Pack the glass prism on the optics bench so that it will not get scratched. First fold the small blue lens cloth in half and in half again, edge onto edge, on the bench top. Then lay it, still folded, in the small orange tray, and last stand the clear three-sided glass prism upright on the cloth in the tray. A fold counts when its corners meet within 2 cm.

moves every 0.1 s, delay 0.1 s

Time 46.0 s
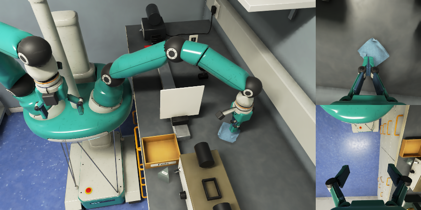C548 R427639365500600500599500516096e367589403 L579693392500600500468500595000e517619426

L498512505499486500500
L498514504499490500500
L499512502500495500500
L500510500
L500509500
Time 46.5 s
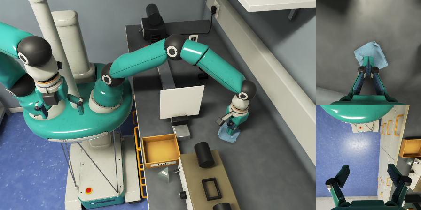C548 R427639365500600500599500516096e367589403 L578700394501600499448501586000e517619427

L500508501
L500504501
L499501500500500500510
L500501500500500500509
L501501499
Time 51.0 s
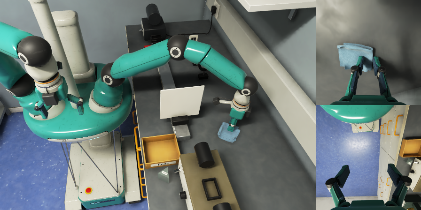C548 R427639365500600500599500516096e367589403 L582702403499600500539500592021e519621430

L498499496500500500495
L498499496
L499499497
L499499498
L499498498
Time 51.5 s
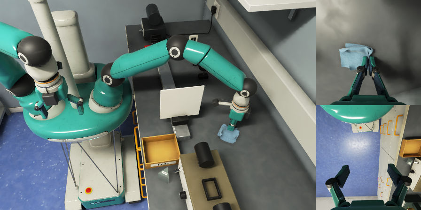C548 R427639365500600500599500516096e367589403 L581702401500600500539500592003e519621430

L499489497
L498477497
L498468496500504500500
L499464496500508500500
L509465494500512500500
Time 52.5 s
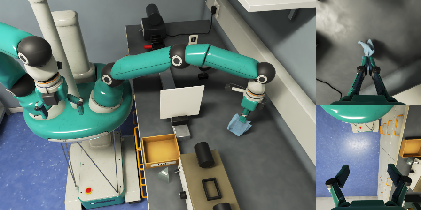C548 R427639365500600500599500516096e367589403 L588680396500600500560500580003e522628424

hold
hold
hold
hold
hold
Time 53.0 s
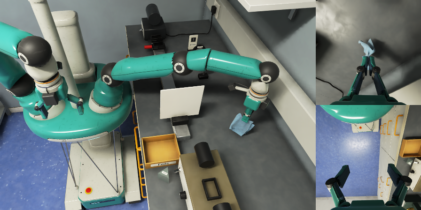C548 R427639365500600500599500516096e367589403 L589680396500600500562500578003e524632422

hold
hold
hold
hold
hold
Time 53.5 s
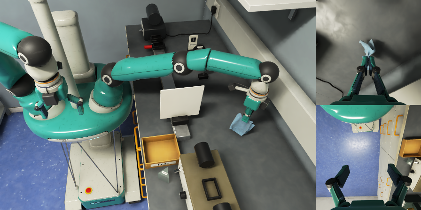C548 R427639365500600500599500516096e367589403 L589680396500600500562500578003e524632422

hold
hold
hold
hold
hold
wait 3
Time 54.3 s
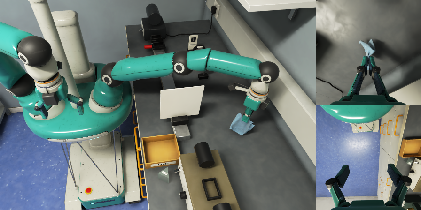C548 R427639365500600500599500516096e367589403 L589680396500600500562500578003e524632422

hold
hold
hold
hold
hold
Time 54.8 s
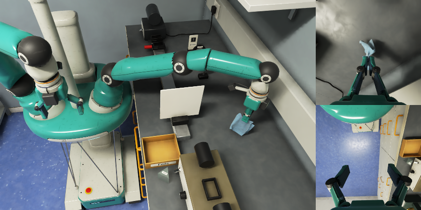C548 R427639365500600500599500516096e367589403 L589680396500600500562500578003e524632422

hold
hold
hold
hold
hold
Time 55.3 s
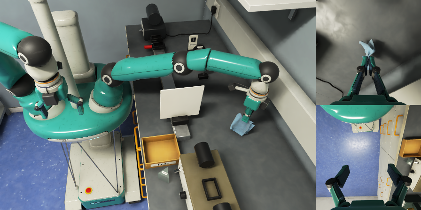C548 R427639365500600500599500516096e367589403 L589680396500600500562500578003e524632422

hold
hold
hold
hold
hold
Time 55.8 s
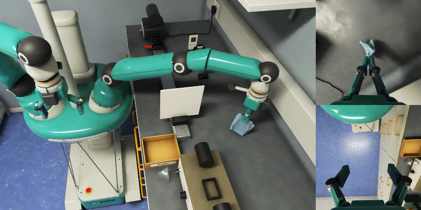C548 R427639365500600500599500516096e367589403 L589680396500600500562500578003e524632422

hold
hold
hold
hold
hold
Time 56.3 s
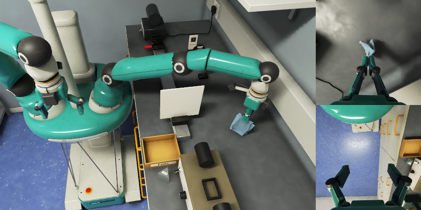C548 R427639365500600500599500516096e367589403 L589680396500600500562500578003e524632422

hold
hold
hold
hold
hold
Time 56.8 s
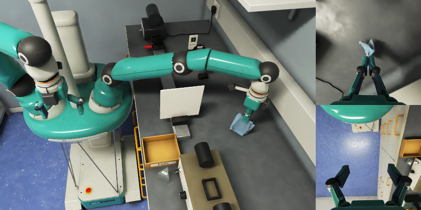C548 R427639365500600500599500516096e367589403 L589680396500600500562500578003e524632422

hold
hold
L504500502506502495500
L508502502512503489500
L511502502517504485500
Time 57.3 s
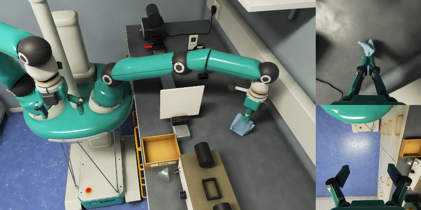C548 R427639365500600500599500516096e367589403 L590680396502600503563496578003e523631422

L512503502519505483500
L512503502520505482500
L510504501520505482500
L502508495519503483500
L493512489516502484500
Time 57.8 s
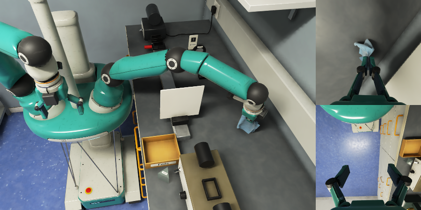C548 R427639365500600500599500516096e367589403 L596683397532588534561453564003e517625417

L483513485509501490500
L476511485
L472510487499500501500
L471512489497500503500
L472515491492500508500
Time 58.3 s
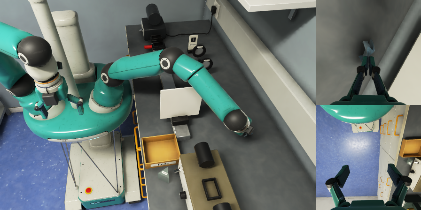C548 R427639365500600500599500516096e367589403 L587689390545577545554436555003e512621412

L474517493488500513500
L478516496485500516500
L482515497483500517500
L486512497484500515500
L490509497487500513511
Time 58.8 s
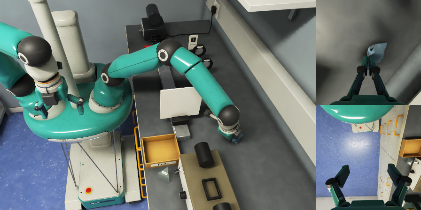C548 R427639365500600500599500516096e367589402 L573699386524594524567466567003e511616419

L494504498492500508500
L498499500497500503519
L499497500
L499496500499500501516
L499492499497500503500
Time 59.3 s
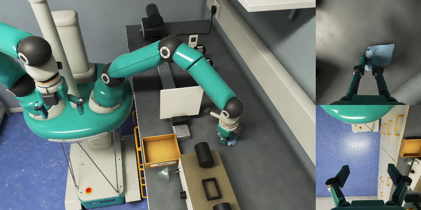C548 R427639365500600500599500516096e367589403 L571701385515598515569479569022e512616420

L499486498495500504500
L499481497494500506500
L501480497493500508503
L503483497493500507500
L503487498494500506500
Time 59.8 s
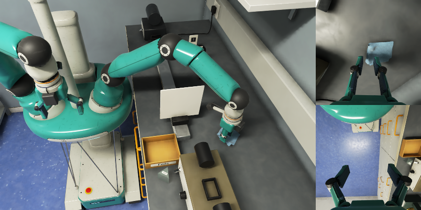C548 R427639365500600500599500516096e367589403 L571693384505600504571494571030e513615423

L502491499
L501495500498499502500
L500498500
L501499500500500500500
hold
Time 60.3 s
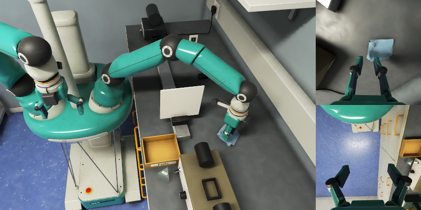C548 R427639365500600500599500516096e367589403 L572690383500600500570501571030e514616423

hold
L501508506500501500500
L503517510
L503522509500501500500
L501521505
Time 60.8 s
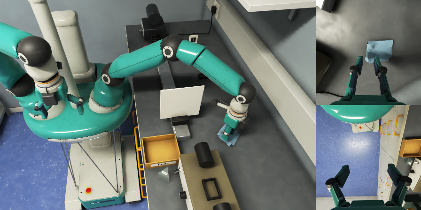C548 R427639365500600500599500516096e367589403 L572694385500600500571500570030e514617424

L500517502
L500512501500500500490
L501505502
L503501503500500500490
L503499503
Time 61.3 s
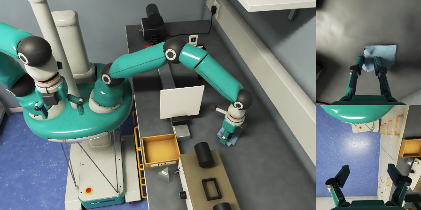C548 R427639365500600500599500516096e367589403 L573702387500600500572500570027e516620424

L503499503500500500490
L503500503500500500490
L503499503500500500490
L502499502500500500493
L501498502500500500495
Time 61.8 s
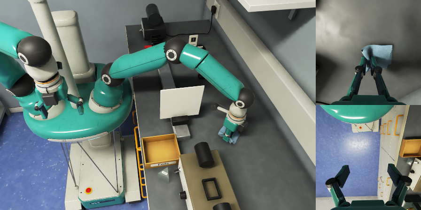C548 R427639365500600500599500516096e367589403 L575702388500600500572500570008e517620424

L501491502
L502483503
L503475503499502500500
L503470503500505500500
L501466502500510500500
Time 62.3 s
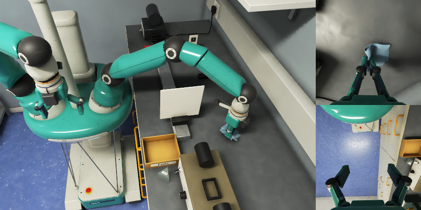C548 R427639365500600500599500516096e367589403 L576696389500600500572500569005e516619425

L497465499500515500500
L488468492500517500500
L481473487500517500500
L482480487500514500500
L487486491500510500500
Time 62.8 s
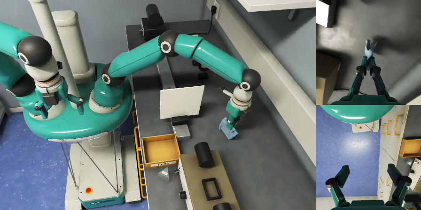C548 R427639365500600500599500516096e367589403 L572679387500600500587500548005e511613425

L493492495500505501500
L497496498500502501500
L499498499
hold
hold
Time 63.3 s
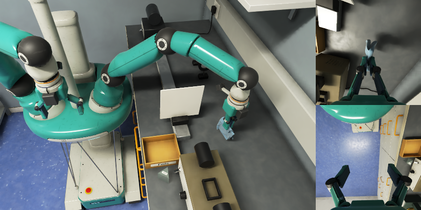C548 R427639365500600500599500516096e367589403 L568676384500600500592500540005e509611425

hold
hold
hold
hold
L490496498500502500500
L480493494500504500500
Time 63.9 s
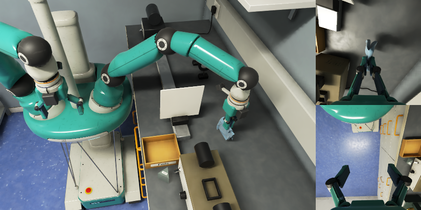C548 R427639365500600500599500516096e367589403 L568676384500600500592500540005e509611425

L467489490500506499500
L458487487500508500500
L452487486500508500500
L450489487500506501500
L449493488500504501500
